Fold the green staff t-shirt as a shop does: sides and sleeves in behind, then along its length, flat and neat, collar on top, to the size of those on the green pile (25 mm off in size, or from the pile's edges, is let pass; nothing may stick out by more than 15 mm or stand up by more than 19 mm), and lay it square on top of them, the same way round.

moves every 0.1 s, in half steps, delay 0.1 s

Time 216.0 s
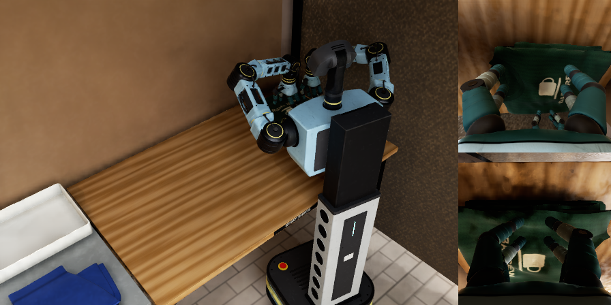C540 R585815731500600501562500422030t519477631i519523631m481523631r481477632e647740690 L550798689496600505438493578090t519553631i519447631m481447631r481554631e500726632

R539496443503500503500i500501500m500501500
R545496435503500503500i500501500e569492474
R545496433503500503500t500499500r500499500
R540498441503500503500
R529500454504500502500
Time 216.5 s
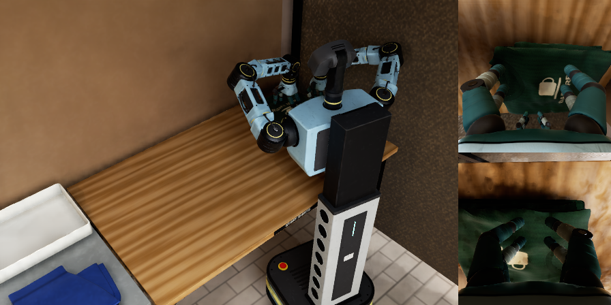C540 R593815720497600504562505422031t518476631i519524631m481524631r481477632e662739684 L550798689496600505438494578090t519553631i519447631m481447631r481554631e500726632

R518504471e530516487
R507512484e515520496
R503522493
R502532496
R502536496
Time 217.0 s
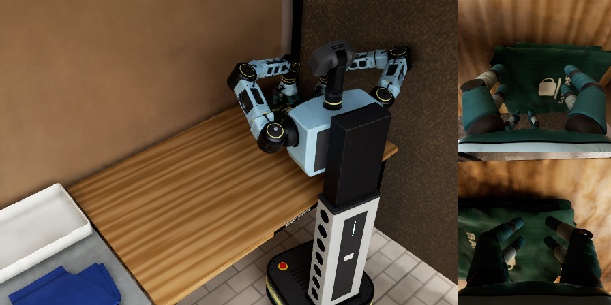C540 R596817716497600505562506422032t518476631i519524631m481524631r481476632e666742683 L550798689496600505438494578090t519553631i519447631m481447631r481554631e500726632

R500538496
R500532496
R499524497
hold
Ri500501500
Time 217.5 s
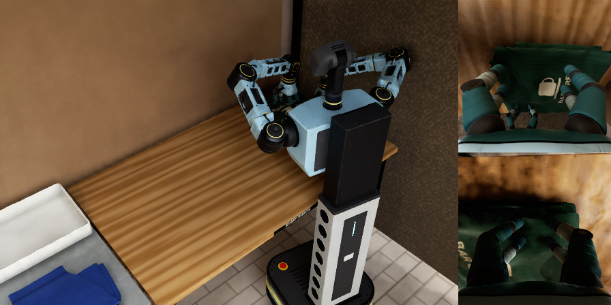C540 R597824715497600505562506422031t518476631i519524631m481523631r481476632e665744684 L550798689496600505438493578090t519553631i519447631m481447631r481554631e500726632

Rm500501500
Ri500501500
Rr500500499
Rt500500499i500501500
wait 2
Rt501499500m500501500
Ri500501501
Rt500501500i500497500m500497500r500503500
Rt500505499i500492498m500492498r500508498
Rt500507498i500489497m500488497r500511497 L498500499
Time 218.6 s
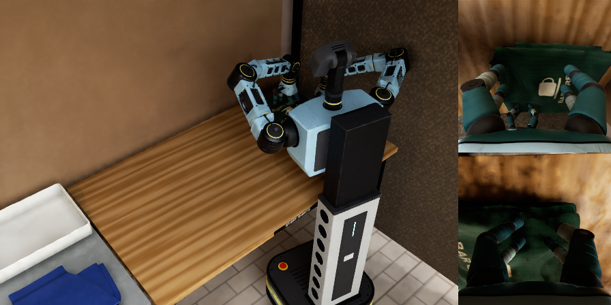C540 R597824715497600505562506422029t519477630i519522630m481522630r481478630e665744684 L550798689496600505438493578090t519553631i519447631m481447631r481554631e500727632

Rt500506499i500491498m500490498r500509498
Rt500503500i500496500m500495500r500504500
Rt500500501i500500501m500499501r500500501 L498500499
Rm500501501r500499501
Ri500501501r500499501
Ri500502501m500501501r500498501
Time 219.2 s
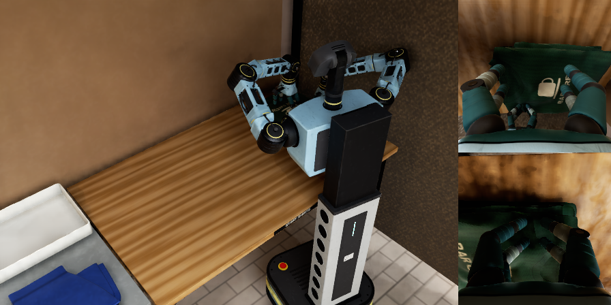C540 R596824715497600505562506422019t519481630i519516629m481516630r481483630e665744684 L550798689496600505438493578090t519553631i519447631m481447631r481554631e500727632

Rt500500501m500502501
R501498498t500499501i500503501
R501490498
R501482498i500502501
R499472497
R499466497
R499462497
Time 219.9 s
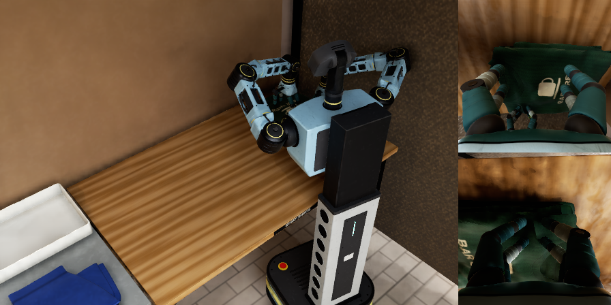C540 R597820715497600505562506422021t519481631i519518630m481517630r481482630e666743683 L550798689496600505438493578090t519553631i519447631m481447631r481554631e500727632

R499460497t500499500i500501501m500502501r500498501
R496458500t500495500i500506501m500506501r500494501
R492454503t500490501i500511501m500512501r500488501
R487452510t500483500i500518500m500519500r500481500
R481448513498500499500t500491500i500510500m500511500r500490500
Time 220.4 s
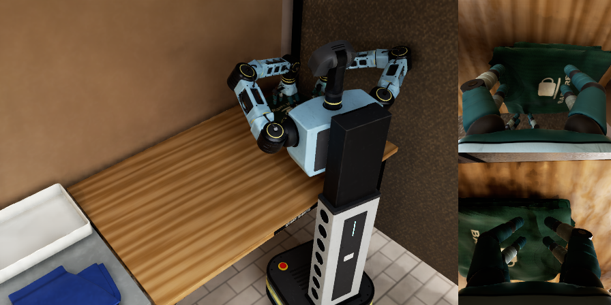C540 R595811717497600505562506422046t519468631i519530631m481530631r481470631e666741683 L550798689496600505438493578090t519553631i519447631m481447631r481554631e500727632

R475444517t500484500i500517500m500518500r500483500e472472509
R470442522t500494500i500507500m500508500r500493500
R467438525t500484500i500517500m500517500r500483500
R473448521t500487500i500514500m500514500r500486500
R484466512500500500500
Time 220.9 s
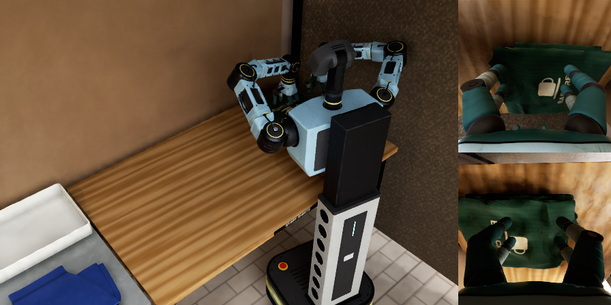C540 R589799722497600504562505422082t519450632i519548632m481549632r481451632e660736685 L550798689496600505438493578090t519553631i519447631m481447631r481554631e500726632

Rt500495499r500493499
hold
hold
hold
R492488483t500498500i500502499m500502499r500499500 L487488481t500501500i500499500m500499500r500501500
R486476472t500497500i500504499m500503499r500497500 L476476465502500501500t500503500i500497500m500497500r500502500
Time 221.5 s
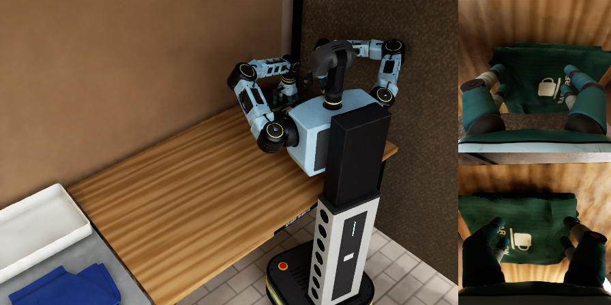C540 R589798722497600504562505422089t519447631i519552632m481553631r481447631e659735685 L550798689496600505438493578091t519553631i519446631m481447631r481554631e500726632

R482464461502500501500 L467466450
R481462459504500502500t500497500i500504500m500504500r500497500 L463462446t500503500i500497500m500496500r500503500e461466460
R481462459r500498500 L463462446501500503500t500502500
R482464461504500502500t500497500i500503500m500504500r500497500 L462462448t500503500i500497500m500497500r500503500
R482464461m500502500 L464464449501500503500
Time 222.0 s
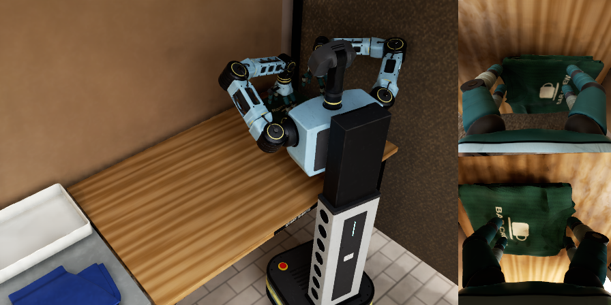C540 R585790714496600506562507422099t519442631i519558631m481558631r481443631e659732684 L542790679495600507438491578098t518557631i519443631m481442631r481557631e491719623

R480464461t500497500i500503500m500503500r500497500 L462464448t500503500i500497500m500497500r500503500
R480464461501498503500m500502500 L462464448501500503500
R481464459501500503500t500497500i500503500m500503500r500497500 L462462448t500503500i500497500m500497500r500503500
R481462459503500503500 L464462449501500503500
R481462459t500498500i500503500m500503500r500497500 L464462449t500503500i500497500m500497500r500503500
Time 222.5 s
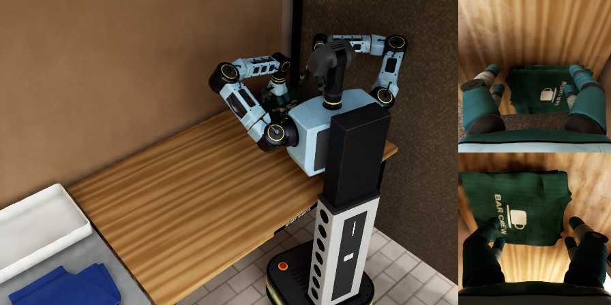C540 R581782705494599508562510422107t519438631i519561631m481562631r481438631e659729682 L534782667494599509438489578108t518562631i519438631m481438631r481561631e483715612

R480464461 L464464449501500503500
R480464461502500501500t500498500i500503500m500502500r500497500 L462464448t500502500i500497500m500497500r500503500
R482464461 L462464448501500503500
R483464460503500503500t500497500i500502500m500502500r500497500 L464462449t500502500i500497500m500498500r500503500
R483464460 L465462447501500503500t500502500
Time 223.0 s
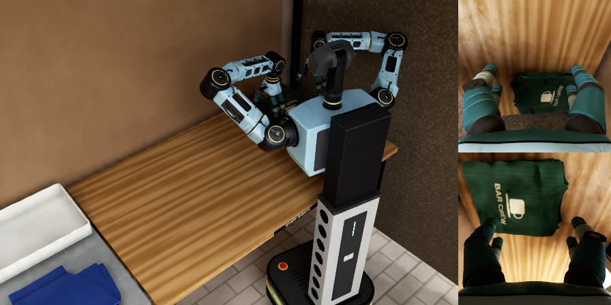C540 R578775698493599510562512422112t519435631i519565631m481564631r481435631e657725682 L527775658493599510438487577112t518565631i519435631m481435631r481565631e475714600

R484466462e489476491 L467464450
R488476473 L476476465
L487488481
hold
hold
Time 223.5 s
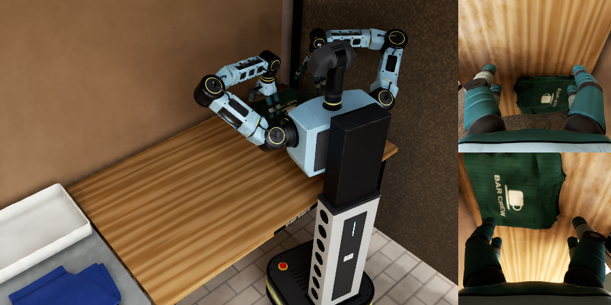C540 R575770693492599510562513423112t519434631i519566631m481566631r481434631e655721680 L522771651492599511438487577112t518566631i519433631m481434631r481566631e472715593

hold
R502498496502500501500
hold
hold
hold
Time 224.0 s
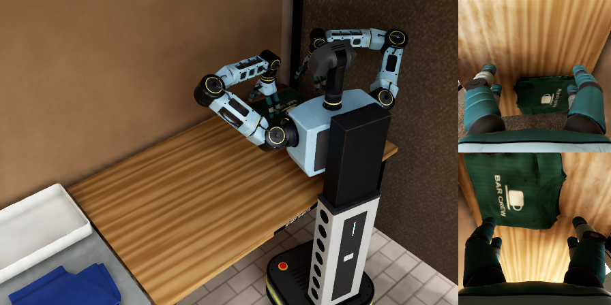C540 R575770693492599511562513423112t519434631i519566631m481566631r481434631e656721680 L523771651492599510438487577112t518566631i519433631m481434631r481566631e472715593

hold
hold
R500500500
hold
hold
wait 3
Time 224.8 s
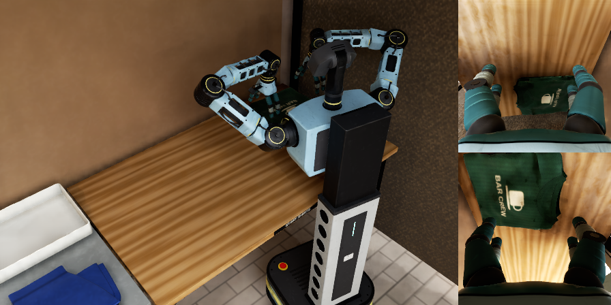C540 R575771693492599511562513423112t519434631i519566631m481566631r481434631e655722680 L523771651492599510438487577112t518566631i519433631m481434631r481566631e472715593

hold
hold
hold
hold
hold
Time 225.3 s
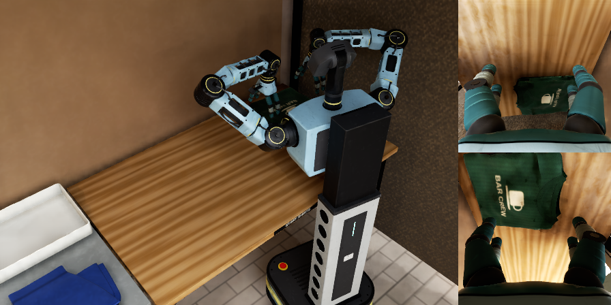C540 R575771693492599511562513423112t519434631i519566631m481566631r481434631e655722680 L523771651492599510438487577112t518566631i519433631m481434631r481566631e472715593

done
